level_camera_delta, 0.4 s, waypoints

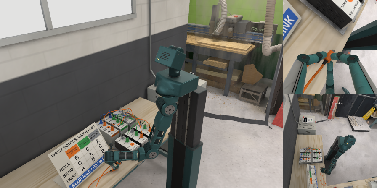R -196 1176 1124, 34 84 41, 81 -5 -58, 16, tips 0 -19 152, 10 6 149, -16 9 151. Base. Camera 1252, -1 48 88, 100 2 0

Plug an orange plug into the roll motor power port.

R526457553493527546485t499511495i500500501m511488492 B500500500
